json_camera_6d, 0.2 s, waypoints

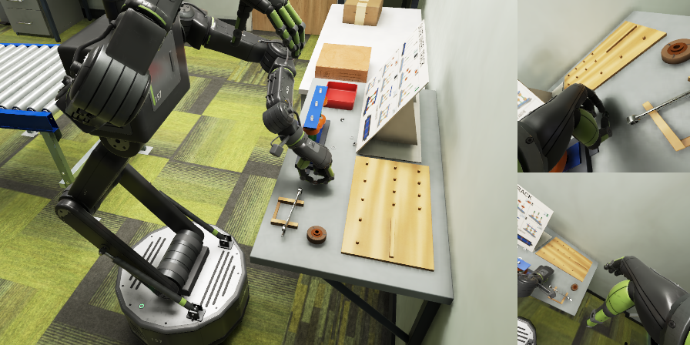R 13 -234 739, 3 74 67, 96 16 -22, 96, tips 15 -12 123, 21 106 124, 4 106 125, -13 107 122, -28 104 102. L 160 29 1140, 7 75 66, -96 -13 25, 3, tips 18 -33 106, 18 -58 108, 7 -44 68, -10 -40 60, -21 -40 54. Base. Camera 1599, -3 -75 -67
{"right": {"position": [0.013, -0.234, 0.739], "rotation": [0.273, -0.648, 0.711, 0.961, 0.161, -0.223], "gripper": 0.096, "thumb": [0.015, -0.012, 0.123], "index": [0.021, 0.106, 0.124], "middle": [0.004, 0.106, 0.125], "ring": [-0.013, 0.107, 0.122], "little": [-0.028, 0.104, 0.102]}, "left": {"position": [0.160, 0.029, 1.140], "rotation": [-0.273, 0.647, -0.712, -0.960, -0.128, 0.250], "gripper": 0.003, "thumb": [0.018, -0.033, 0.106], "index": [0.018, -0.058, 0.108], "middle": [0.007, -0.044, 0.068], "ring": [-0.010, -0.040, 0.060], "little": [-0.021, -0.040, 0.054]}, "base": [0.000, 0.000, 0.000]}

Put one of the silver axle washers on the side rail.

{"right": {"position": [0.014, -0.234, 0.738], "rotation": [0.274, -0.647, 0.711, 0.961, 0.161, -0.223], "gripper": 0.096, "thumb": [0.015, -0.012, 0.123], "index": [0.021, 0.106, 0.124], "middle": [0.004, 0.106, 0.125], "ring": [-0.013, 0.107, 0.122], "little": [-0.028, 0.104, 0.102]}, "left": {"position": [0.160, 0.022, 1.133], "rotation": [-0.274, 0.647, -0.712, -0.959, -0.130, 0.251], "gripper": 0.000, "thumb": [0.018, -0.035, 0.105], "index": [0.018, -0.055, 0.106], "middle": [0.006, -0.044, 0.067], "ring": [-0.010, -0.040, 0.060], "little": [-0.021, -0.040, 0.054]}, "base": [0.000, 0.000, 0.000]}
